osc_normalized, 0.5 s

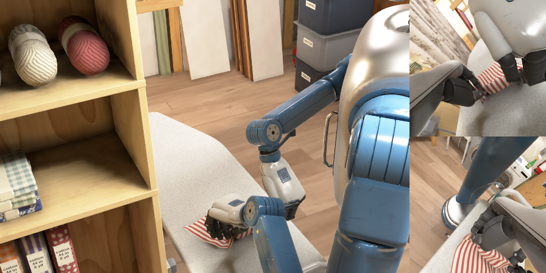R 342 -229 948, 16 -12 -98, -79 58 -20, 0, tips 21 51 175, 30 68 177, 6 66 176, -18 70 173, -39 73 155. L 461 -98 944, 16 -12 -98, -80 57 -20, 0, tips 26 -70 173, 30 -91 177, 6 -70 178, -18 -77 173, -39 -80 155. Camera 84 985 2028, 32 -78 -54, -93 -36 -5

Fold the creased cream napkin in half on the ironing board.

[0.057, -0.020, 0.047, -0.007, -0.004, 0.007, 1.00, 0.000, 0.000, 0.000, 0.000, 0.000, 0.000, 0.000, 0.000, 0.000, 0.000, 0.000, 0.000, 0.000, 0.000, 0.000, 0.044, -0.013, 0.047, 0.001, -0.011, 0.015, 1.00, 0.000, 0.000, 0.000, 0.000, 0.000, 0.000, 0.000, 0.000, 0.000, 0.000, 0.000, 0.000, 0.000, 0.000, 0.000]
